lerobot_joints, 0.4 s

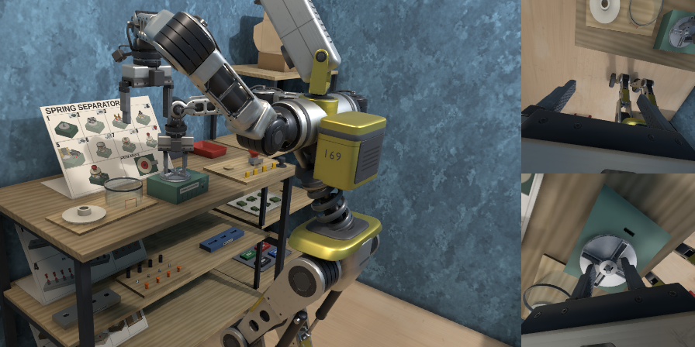R joints 87 -7 -94 54 -90 86 -79, 497 76 86, 0 0 -100, -63 -78 0, 46. L joints 2 128 18 113 133 -91 29, 321 326 332, 0 0 -100, 0 -100 0, 110. Torso joints 380. Base. Camera -536 1004 573, 56 -76 -33, -79 -61 8
{"right_j1.pos": 87.1, "right_j2.pos": -7.0, "right_j3.pos": -93.8, "right_j4.pos": 54.5, "right_j5.pos": -90.5, "right_j6.pos": 85.6, "right_j7.pos": -79.4, "right_grip.pos": 42, "left_j1.pos": 2.4, "left_j2.pos": 128.4, "left_j3.pos": 17.7, "left_j4.pos": 113.1, "left_j5.pos": 132.8, "left_j6.pos": -90.6, "left_j7.pos": 28.7, "left_grip.pos": 100, "t1.pos": 379.5, "forward.pos": 0.0, "left.pos": 0.0, "turn_left.pos": 0.0}

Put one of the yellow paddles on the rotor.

{"right_j1.pos": 91.4, "right_j2.pos": -2.5, "right_j3.pos": -91.4, "right_j4.pos": 61.0, "right_j5.pos": -88.2, "right_j6.pos": 89.4, "right_j7.pos": -75.8, "right_grip.pos": 45, "left_j1.pos": 2.3, "left_j2.pos": 128.4, "left_j3.pos": 17.7, "left_j4.pos": 113.1, "left_j5.pos": 132.9, "left_j6.pos": -90.6, "left_j7.pos": 28.7, "left_grip.pos": 100, "t1.pos": 379.5, "forward.pos": 0.0, "left.pos": 0.0, "turn_left.pos": 0.0}
